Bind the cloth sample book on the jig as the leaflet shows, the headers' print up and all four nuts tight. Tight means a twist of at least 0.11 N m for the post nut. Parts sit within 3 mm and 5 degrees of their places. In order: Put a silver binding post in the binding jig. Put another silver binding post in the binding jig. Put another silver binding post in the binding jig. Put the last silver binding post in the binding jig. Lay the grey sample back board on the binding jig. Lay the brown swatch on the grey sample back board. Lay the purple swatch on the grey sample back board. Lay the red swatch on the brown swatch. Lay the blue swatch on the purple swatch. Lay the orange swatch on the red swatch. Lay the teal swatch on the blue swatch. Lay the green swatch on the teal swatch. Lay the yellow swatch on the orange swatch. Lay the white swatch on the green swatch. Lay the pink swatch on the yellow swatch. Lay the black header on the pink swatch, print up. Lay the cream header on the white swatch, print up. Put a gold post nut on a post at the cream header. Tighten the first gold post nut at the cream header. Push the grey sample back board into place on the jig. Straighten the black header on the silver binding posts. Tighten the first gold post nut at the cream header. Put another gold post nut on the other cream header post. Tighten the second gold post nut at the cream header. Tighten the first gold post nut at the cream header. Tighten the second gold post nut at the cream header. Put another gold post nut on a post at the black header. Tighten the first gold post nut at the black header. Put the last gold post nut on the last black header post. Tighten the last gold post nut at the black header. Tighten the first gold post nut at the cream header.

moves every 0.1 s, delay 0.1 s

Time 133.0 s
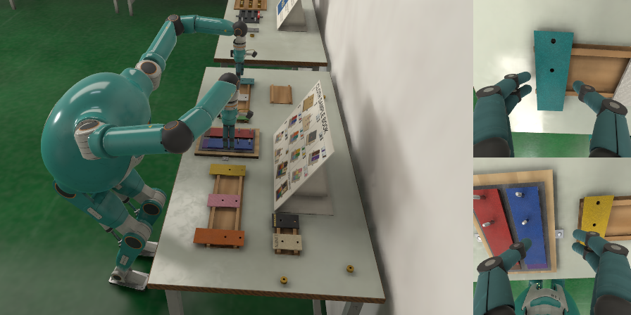C540 R491722537501600500493500400064t500459645i512540646m488540646e455671474 L501732680500600500494500400066t500542645i512459647m488459647e427674691

R498501457 Le500501501
R498503456
R497504455
R497503456
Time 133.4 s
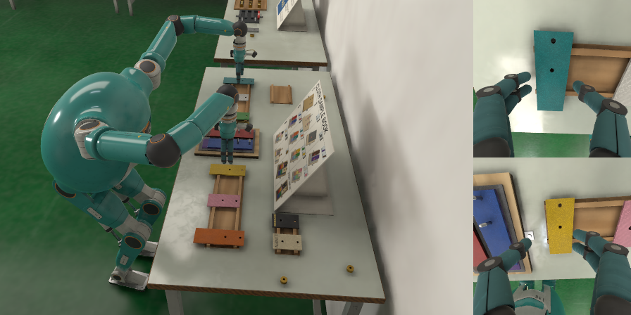C540 R490722518501600500493500400065t500458645i512540646m488540646e447671459 L501732680500600500494500400066t500542645i512459647m488459647e427674691

R498504456
R497504456
R496503455e476501476
R497503456
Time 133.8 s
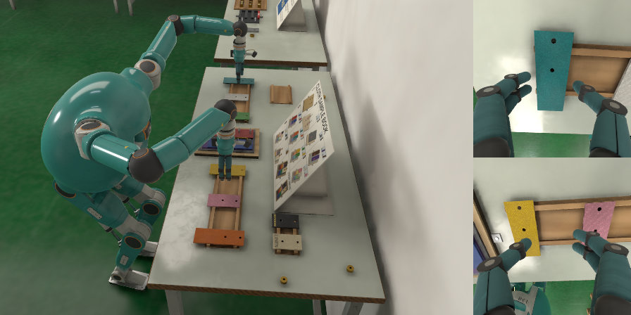C540 R489724498501600500493500400065t500458645i512540646m488540646e438674446 L501732680500600500494500400066t500542645i512459647m488459647e427674691

R497503457
R498504457500500501500
R498503457
R497503457
